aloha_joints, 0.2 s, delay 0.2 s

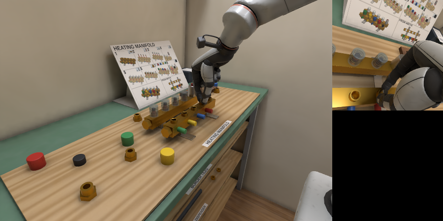R joints 2 -13 125 -36 42 29, 544 -54 89, 0 0 -100, 90 -44 0, 0, tips 22 52 177, 23 82 178, 10 64 89, -14 61 79, -31 59 72. Torso joints 325. Base. Camera 209 499 321, 63 -66 -41, -73 -68 -2
[0.039, -0.220, 2.179, -0.620, 0.728, 0.509, 0.00, 0.022, 0.052, 0.177, 0.023, 0.082, 0.178, 0.010, 0.064, 0.089, -0.014, 0.061, 0.079, -0.031, 0.059, 0.072, 0.325, 0.000, 0.000, 0.000]

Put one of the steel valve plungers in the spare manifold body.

[0.039, -0.224, 2.170, -0.618, 0.742, 0.497, 0.03, 0.022, 0.049, 0.176, 0.022, 0.085, 0.178, 0.009, 0.063, 0.089, -0.015, 0.060, 0.079, -0.031, 0.059, 0.073, 0.325, 0.000, 0.000, 0.000]
